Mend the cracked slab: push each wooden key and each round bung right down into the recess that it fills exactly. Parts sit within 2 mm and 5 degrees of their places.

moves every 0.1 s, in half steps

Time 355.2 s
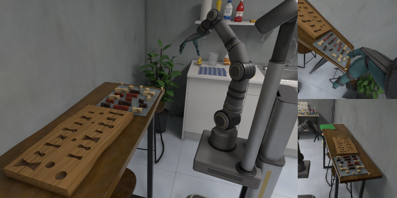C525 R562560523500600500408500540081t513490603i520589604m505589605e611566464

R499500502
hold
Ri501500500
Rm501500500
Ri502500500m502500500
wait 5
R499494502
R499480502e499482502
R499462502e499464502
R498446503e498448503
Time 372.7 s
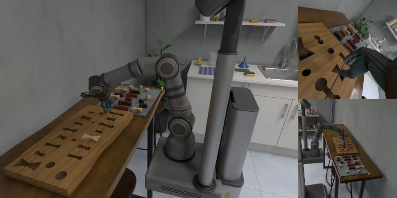C525 R453624473500600500524500597025t512520605i520558605m505558605e525553437

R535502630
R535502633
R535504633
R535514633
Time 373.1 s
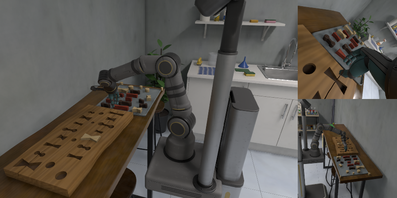C525 R459624494500600500524500597025t512520605i520558605m505558605e526553440

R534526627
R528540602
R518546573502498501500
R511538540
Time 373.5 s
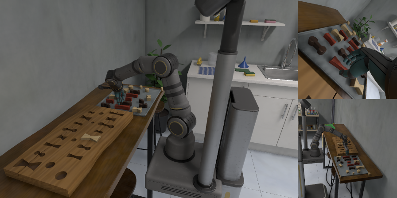C525 R463630510500600500524500597025t512520605i520558605m505558605e523555445

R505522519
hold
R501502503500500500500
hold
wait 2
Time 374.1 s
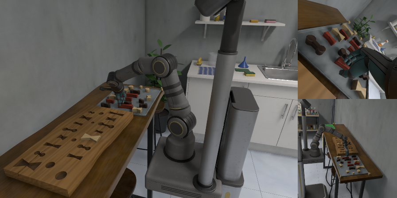C525 R464632511500600500523500597025t512520605i520558605m505558605e522555446

hold
R498500499
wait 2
R499480502t501504499i500498499m500498499
R500462507t501509498i500496499m500496499
R507452530500504500500t500504500i500499500m500498500
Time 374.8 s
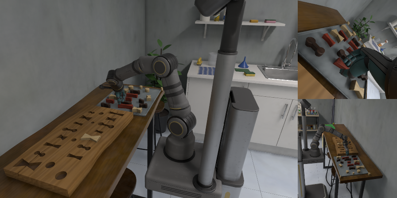C525 R463629511500600500523500597018t513525604i520556605m505556605e523555446

R517458555500508500500t501508498i500497499m500497499
R522484578500512500500t500496501i500501501m500501501
R523512580500512500500e484516542
R518536563500510500500i500501501m500501501
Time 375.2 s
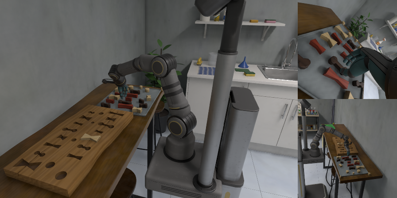C525 R467627522500600500529500596020t513524604i520556606m505556605e522556449

R511546540
R505536519
R502522508
hold
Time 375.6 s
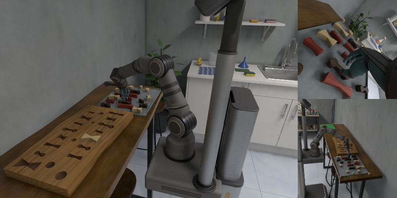C525 R468632526500600500531500595021t513522604i520556606m505556606e520558453

hold
hold
hold
R500518500t500506500i500494500m500494500
R502536501
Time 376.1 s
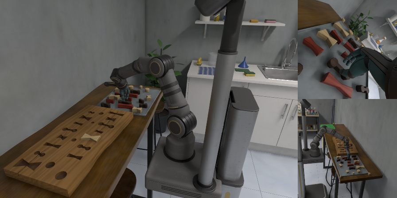C525 R468633526500600500531500595019t513523605i520555606m505555606e520558453

R502536501i500494500m500494500
R502524501t500505500i500496500m500496500
Rt500504499i500497499m500497499
Rt501510497i499495498m500495498
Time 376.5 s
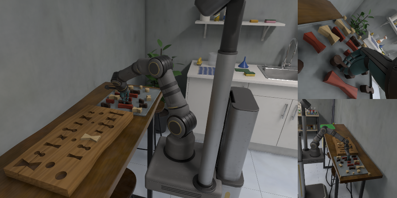C525 R468638526500600500531500595009t513528605i520550606m506550606e519559454

Rt501516494i499492497m499493496
hold
R499502502t501516494i499492497m499492496
hold
R499498502i498492497m500492497
R500482500
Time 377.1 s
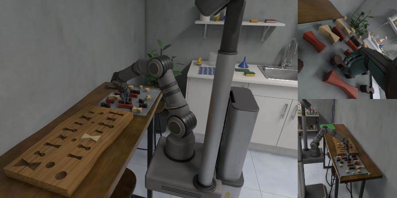C525 R468638526500600500531500595007t513529604i520549605m505549605e518559454

R499460497
R497430479
R491412454502502501500
R482420418502504501500
